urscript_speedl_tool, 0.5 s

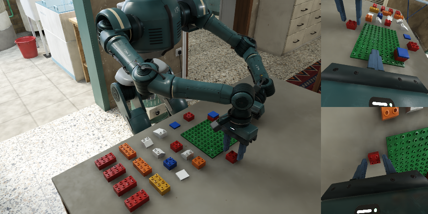R 210 593 603, -2 100 -2, -62 1 79, 44. L 250 605 766, -72 40 -57, -62 1 78, 0. Base. Camera 626, -2 56 83, 100 4 0

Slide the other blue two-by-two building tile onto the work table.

speedl(in_tool([-0.042, 0.067, -0.043, 0.01, -0.01, -0.56]), a=5) # right
rq_move(152) # right
speedl(in_tool([0.000, 0.000, 0.000, 0.00, 0.00, 0.00]), a=5) # left
rq_move(255) # left
set_base([0.000, 0.000, 0.000])
